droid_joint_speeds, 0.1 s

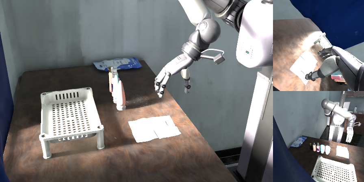R joints 122 4 68 107 -103 -70 106, 438 129 925, 0 0 -100, 100 0 0, 72, tips 13 -3 104, 18 82 105, 4 81 106, -11 82 102. Torso joints 705. Camera 738 835 1325, -22 -86 -46, -97 25 0

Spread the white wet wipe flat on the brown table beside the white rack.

[0.28, 0.19, 0.18, 0.18, 0.30, -0.12, -0.12, 0.02, 0.000, 0.009, 0.000, 0.000, 0.000, 0.000, 0.000, 0.000, 0.000, 0.000, -0.011, 0.000, -0.002]
